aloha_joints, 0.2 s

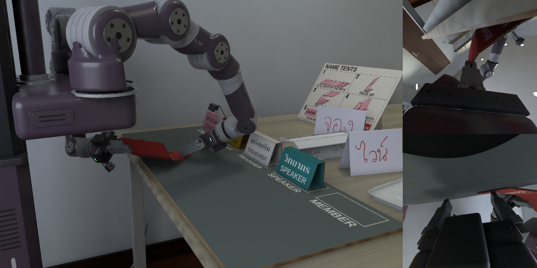R joints -20 80 23 45 -118 -71 -147, 405 136 31, -47 72 -52, -83 -55 -1, 94. L joints 92 77 67 68 -147 -72 -52, 180 117 69, 55 -82 16, 63 53 57, 2. Torso joints 724. Base. Camera -90 -911 400, 43 86 -27, 89 -45 0
[1.611, 1.343, 1.165, 1.180, -2.563, -1.262, -0.907, 0.02, -0.349, 1.391, 0.401, 0.784, -2.057, -1.233, -2.568, 1.00, 0.724, 0.000, 0.000, 0.000]

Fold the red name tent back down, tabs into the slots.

[1.580, 1.320, 1.156, 1.223, -2.511, -1.283, -0.780, 0.00, -0.350, 1.391, 0.405, 0.784, -2.055, -1.225, -2.580, 1.00, 0.724, 0.000, 0.000, 0.000]
